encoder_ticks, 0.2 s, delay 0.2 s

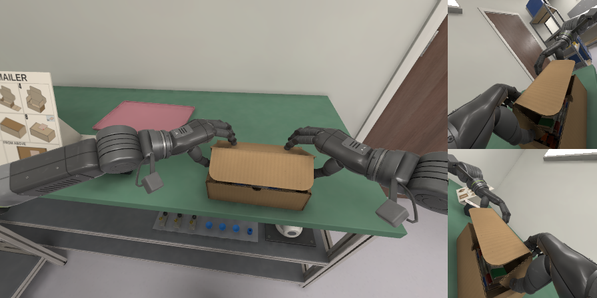R joints 83 68 -73 128 62 -24 26, 486 -109 125, 37 46 -81, 54 60 59, 61, tips 15 9 125, 21 85 125, 4 85 125, -13 85 122, -28 87 109. L joints 80 62 -70 128 58 -27 30, 486 79 126, 36 -47 -81, -53 61 -59, 61, tips 15 -9 125, 21 -85 125, 4 -85 125, -13 -85 122, -27 -87 109. Torso joints 180. Base. Head 9 34. Camera 164 14 446, 71 13 -69, 15 -99 -3
2991,2818,1220,3505,2758,1772,2345,61,15,9,125,21,85,125,4,85,125,-13,85,122,-28,87,109,2964,2755,1253,3500,2707,1735,2387,61,15,-9,125,21,-85,125,4,-85,125,-13,-85,122,-27,-87,109,180,0,0,2048,2151,2434

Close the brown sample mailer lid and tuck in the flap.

2998,2805,1214,3476,2779,1776,2321,41,16,19,124,21,78,125,4,82,125,-13,79,122,-28,81,109,2975,2733,1245,3466,2728,1739,2361,40,16,-17,124,21,-80,125,4,-82,124,-13,-79,122,-27,-81,109,180,-11,0,2052,2151,2434
